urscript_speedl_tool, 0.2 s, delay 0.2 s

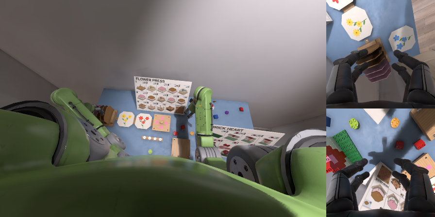R 210 741 308, 0 100 1, -81 1 -59, 58, tips 18 -37 146, 18 38 147, -18 36 147, -18 -37 146. L -443 675 247, 0 100 -1, -54 0 -84, 58, tips 19 37 146, 18 -37 147, -18 -37 147, -18 37 146. Base. Camera 1666, 0 91 42, 100 0 0

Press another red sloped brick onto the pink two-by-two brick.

speedl(in_tool([0.043, 0.118, 0.155, 0.00, 0.00, 0.41]), a=5) # right
rq_move(137) # right
set_thumb([0.000, 0.000, 0.000]) # right
set_index([0.000, 0.000, 0.000]) # right
set_middle([0.000, 0.000, 0.000]) # right
set_ring([0.000, 0.000, 0.000]) # right
speedl(in_tool([0.000, 0.000, 0.000, 0.00, 0.00, 0.00]), a=5) # left
rq_move(139) # left
set_thumb([0.000, 0.000, 0.000]) # left
set_index([0.000, 0.000, 0.000]) # left
set_middle([0.000, 0.000, 0.000]) # left
set_ring([0.000, 0.000, 0.000]) # left
set_base([0.000, 0.000, 0.00])
